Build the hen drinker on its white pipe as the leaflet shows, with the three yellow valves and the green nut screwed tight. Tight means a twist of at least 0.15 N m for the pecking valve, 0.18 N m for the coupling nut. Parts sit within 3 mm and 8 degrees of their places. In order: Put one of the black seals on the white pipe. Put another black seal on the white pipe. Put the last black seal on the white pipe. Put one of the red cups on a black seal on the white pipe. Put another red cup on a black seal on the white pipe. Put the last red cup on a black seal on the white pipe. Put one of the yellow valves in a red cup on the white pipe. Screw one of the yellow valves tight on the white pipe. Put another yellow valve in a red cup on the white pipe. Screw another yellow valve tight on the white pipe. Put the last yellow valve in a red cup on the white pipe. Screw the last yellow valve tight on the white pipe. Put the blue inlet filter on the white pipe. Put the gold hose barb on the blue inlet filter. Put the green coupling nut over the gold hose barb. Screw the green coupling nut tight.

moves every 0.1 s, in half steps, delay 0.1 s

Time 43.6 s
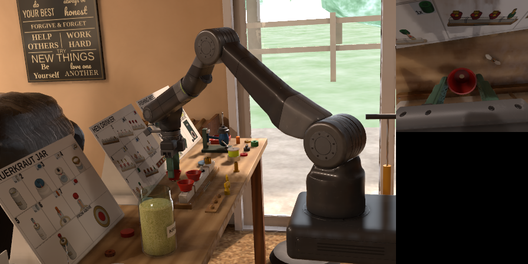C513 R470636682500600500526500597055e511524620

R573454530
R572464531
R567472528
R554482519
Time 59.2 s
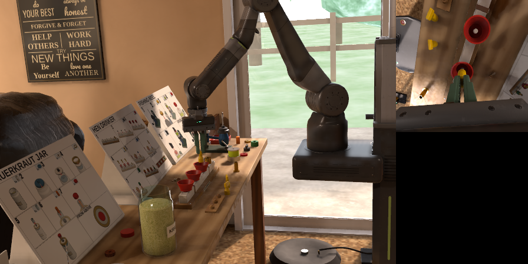C513 R493623691500600500401500487006e551492689

R502526501500506500500
R502514501502538501500
R503506500500574500500
R503502500500594500500
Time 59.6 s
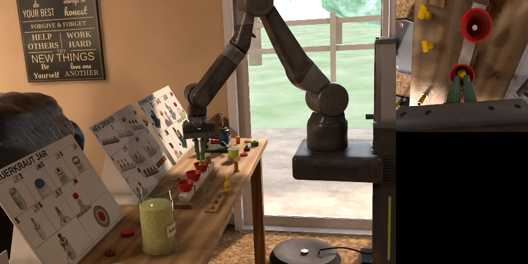C513 R493628692500600500400500500006e547494688

R503502500500604500500
R503502500500610500500
R503502500500610500500
R503502500500610500500
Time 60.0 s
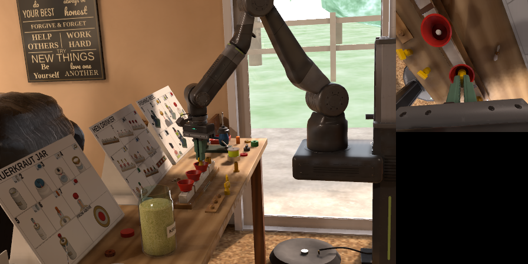C513 R493628692500600500428500569006e547494688

R503502500500610500500
R503502500500610500500
R503502500500610500500
R503502500500610500500
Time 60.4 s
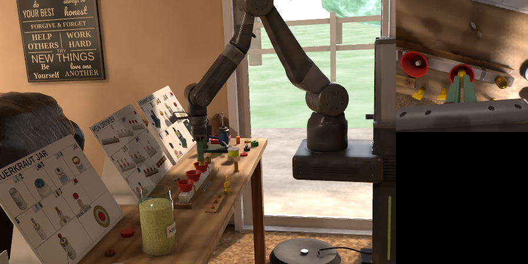C513 R492628692500600500503500600006e547495688

R501502498500610500500
R501502498500610500500
R501502498500610500500
R501502498500610500500
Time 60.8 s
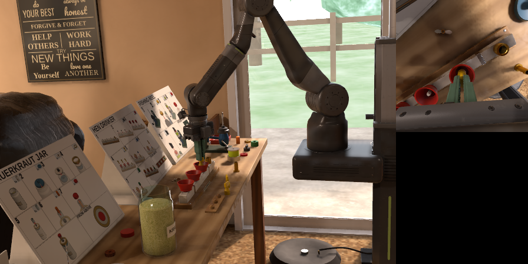C513 R493628692500600500576500565006e547495688

R501502498500610500500
R501502498500610500500
R501500498500608500500
R501500498502608501500
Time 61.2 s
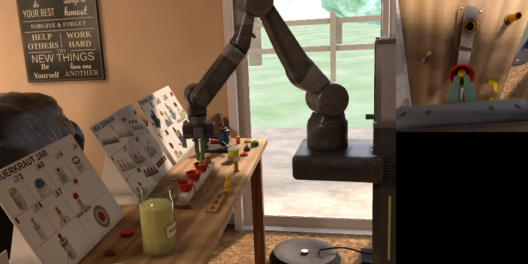C513 R493628692500600500599500487006e547495688

R503500500502608501500
R503500500500602500500
R503500500500590500527
R503500500500554500500
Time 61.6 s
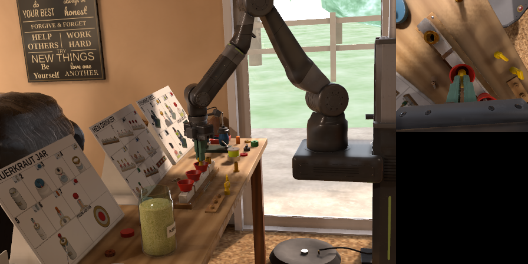C513 R493628692500600500560500420006e547495688

hold
hold
hold
hold
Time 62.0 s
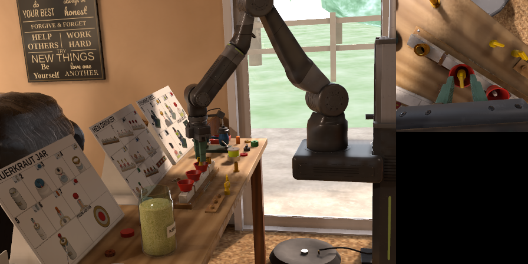C513 R493629692500600500539500408033e547495688

R502498501500492500500
R502498501500454500500
R502498501500414500500
R502498501500396500500
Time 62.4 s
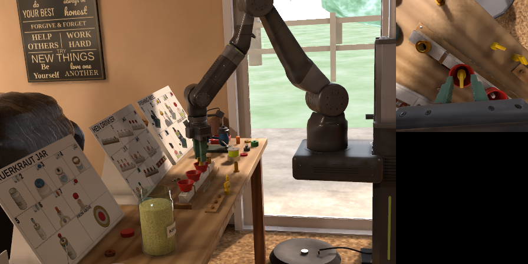C513 R493629692500600500553500415033e547495688

R502500501500392500500
R503500500500392500500
R503498500500392500500
R502498501498392499500
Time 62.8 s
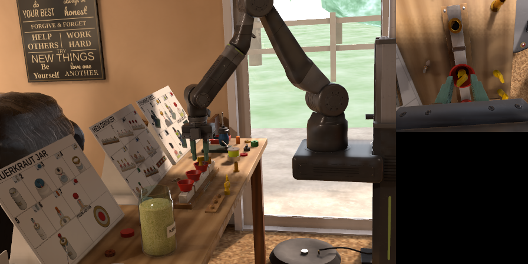C513 R493629692500600501598500480033e547495688

R503500502498392499500
R502500501500392500500
R503498500500392500500
R503498500500390500500
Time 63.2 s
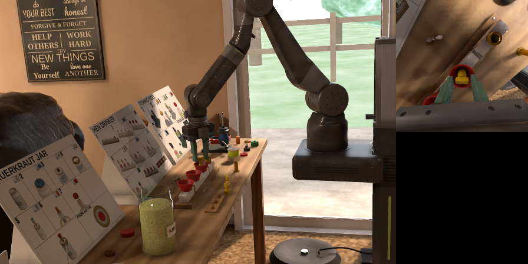C513 R492629692500600500581500559033e546495688

R502498501500390500500
R502498501500392500500
R502498501500392500500
R502498501500392500500
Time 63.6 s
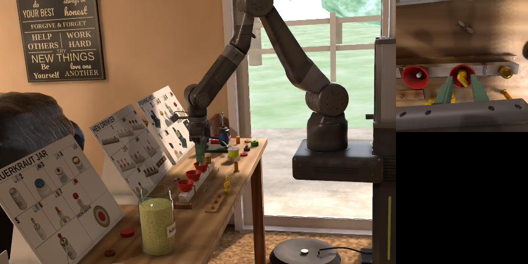C513 R492629692500600500510500599033e547495688

R502498501500392500500
R503498502500392500500
R503498502500392500500
R502500501500392500500
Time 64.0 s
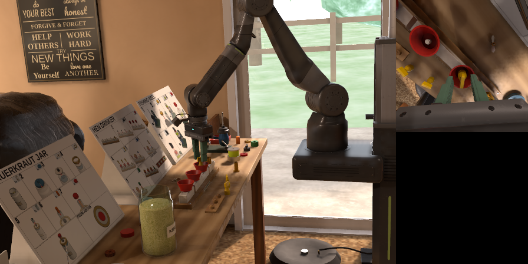C513 R492629692500600500433500575033e547495688

R503500500500392500500
R503498500500392500500
R502498501500392500500
R503500502500390500500
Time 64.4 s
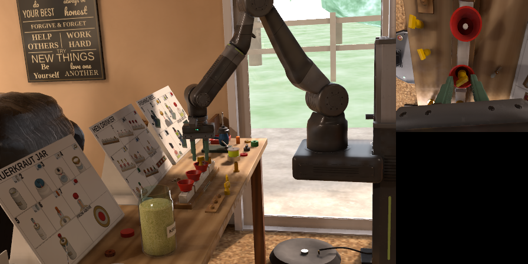C513 R493629691500600500400500501033e547495688

R503500502500390500500
R502498501500392500500
R503498500500392500500
R503498500500392500500
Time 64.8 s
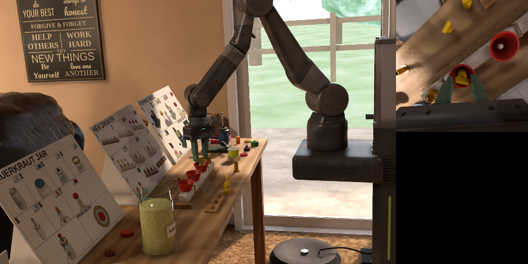C513 R493629692500600500432501426033e546495688

R503498500500400500500
R502498501500438500500
R502498501
hold
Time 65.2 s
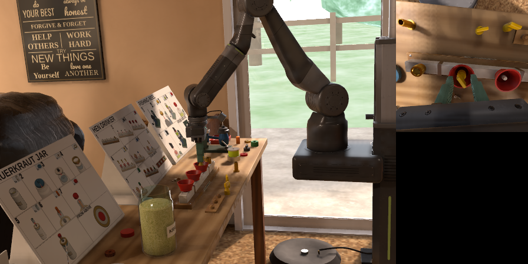C513 R493629692500600501494501400033e547495688

R502498501499500502467
hold
hold
hold
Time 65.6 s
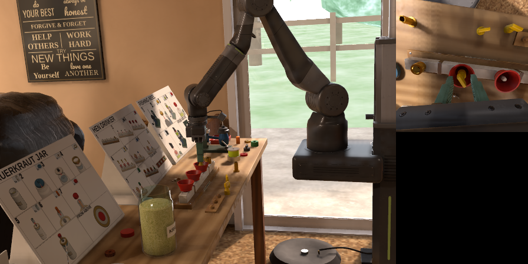C513 R493629692500600500495500400033e547495688

hold
hold
hold
hold
R501498498500546500500
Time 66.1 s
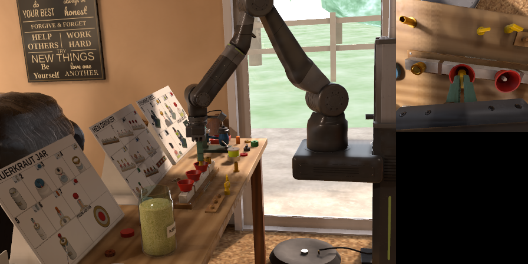C513 R493629692500600500495500400006e547495688

R501498498500592500500
R501498498500608500500
R503498500500610500500
R503498500500608500500
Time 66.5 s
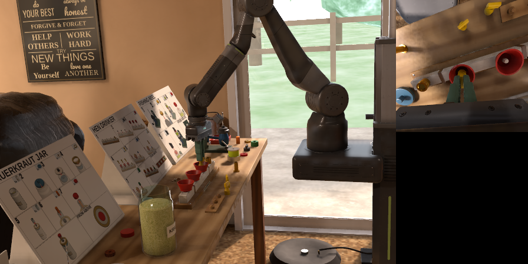C513 R493629692500600501443501418006e547495688

R503498500500608500500
R503498500500610500500
R503498500500610500500
R503498500500610500500
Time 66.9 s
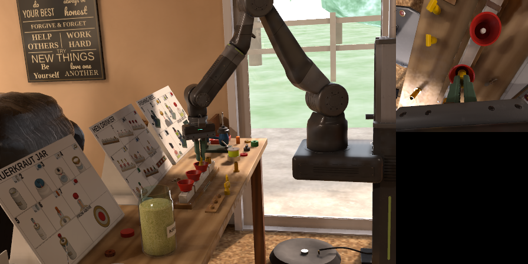C513 R493629692500600500401500486006e547495688

R503498500500608500500
R503498500500608500500
R503498500500608500500
R503498500500608500500
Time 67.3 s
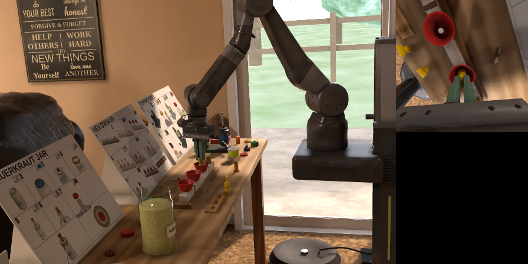C513 R493629692501600500423500564006e546495688

R503498500500610500500
R503498500500610500500
R503498500500608500500
R503498500500608500500
